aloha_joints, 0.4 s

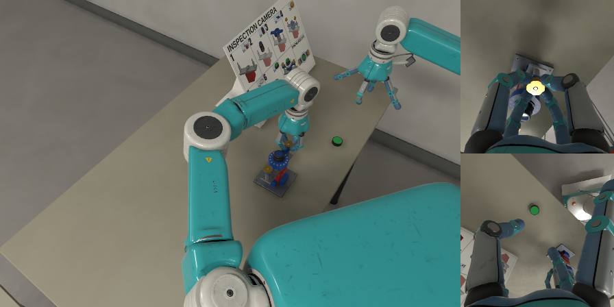R joints 86 62 -60 91 98 -103 -74, 498 -276 220, 0 0 -100, -55 84 0, 50, tips 0 -32 123, 93 0 111, 0 32 123, -95 0 110. L joints 99 14 -79 67 -83 86 -3, 470 -49 113, -1 0 -100, 25 -97 -1, 18, tips 0 15 122, 17 0 122, 0 -17 123, -14 0 122. Torso joints 402. Camera -109 305 897, 60 -18 -78, -29 -96 0
[1.720, 0.240, -1.376, 1.169, -1.443, 1.507, -0.053, 0.15, 0.000, 0.015, 0.122, 0.017, 0.000, 0.122, 0.000, -0.017, 0.123, -0.014, 0.000, 0.122, 1.505, 1.074, -1.050, 1.585, 1.711, -1.796, -1.292, 0.40, 0.000, -0.032, 0.123, 0.093, 0.000, 0.111, 0.000, 0.032, 0.123, -0.095, 0.000, 0.110, 0.402]

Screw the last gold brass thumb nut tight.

[1.721, 0.240, -1.377, 1.168, -1.448, 1.508, -0.095, 0.03, 0.000, -0.001, 0.114, -0.008, 0.000, 0.107, 0.000, 0.009, 0.107, 0.008, 0.000, 0.109, 1.505, 1.074, -1.050, 1.585, 1.711, -1.796, -1.292, 0.40, 0.000, -0.031, 0.123, 0.096, 0.000, 0.109, 0.000, 0.032, 0.123, -0.097, 0.000, 0.108, 0.402]
